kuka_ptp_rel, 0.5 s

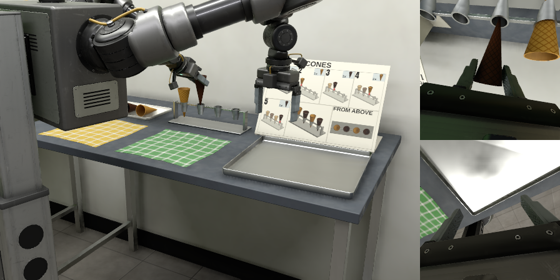R joints 119 45 -122 108 -74 16 150, 500 -350 1034, 0 0 -100, 0 -100 0, 110. L joints 106 18 -124 100 -49 -44 -12, 698 152 1020, 82 1 -58, -1 100 0, 46. Torso joints 756. Base. Camera -501 -1082 1369, 67 67 -32, 70 -71 0

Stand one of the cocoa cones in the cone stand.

R: PTP_REL {A1 -0.02, A2 0.01, A3 0.01, A4 0.09, A5 0.02, A6 -0.06, A7 0.08}
L: PTP_REL {A1 -6.55, A2 0.66, A3 0.44, A4 -2.92, A5 5.03, A6 -4.07, A7 -5.81}
L: GRIP(44.7)
